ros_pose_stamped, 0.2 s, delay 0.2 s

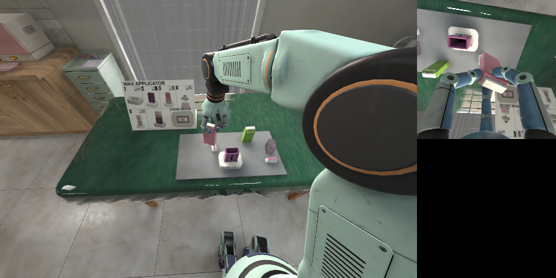R 441 252 1030, 1 3 -100, 22 97 3, 24, tips 0 -17 145, 19 11 146, -18 10 146. Base. Camera 49 220 1464, 60 8 -79, 13 -99 0
pose: {position: {x: 0.4411, y: 0.2516, z: 1.0296}, orientation: {x: 0.113, y: 0.994, z: 0.013, w: 0.001}}
gripper: {position: 0.0239}
thumb: {thumb_x: 0.0000, thumb_y: -0.0173, thumb_z: 0.1454}
index: {index_x: 0.0190, index_y: 0.0106, index_z: 0.1461}
middle: {middle_x: -0.0182, middle_y: 0.0102, middle_z: 0.1459}
base: {forward: 0.0000, left: 0.0000, turn_left: 0.000}

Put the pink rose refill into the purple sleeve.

pose: {position: {x: 0.4377, y: 0.1841, z: 1.0313}, orientation: {x: -0.007, y: 1.000, z: 0.016, w: 0.005}}
gripper: {position: 0.0091}
thumb: {thumb_x: 0.0000, thumb_y: -0.0055, thumb_z: 0.1396}
index: {index_x: -0.0029, index_y: 0.0005, index_z: 0.1342}
middle: {middle_x: 0.0024, middle_y: 0.0010, middle_z: 0.1351}
base: {forward: -0.0001, left: -0.0002, turn_left: 0.000}
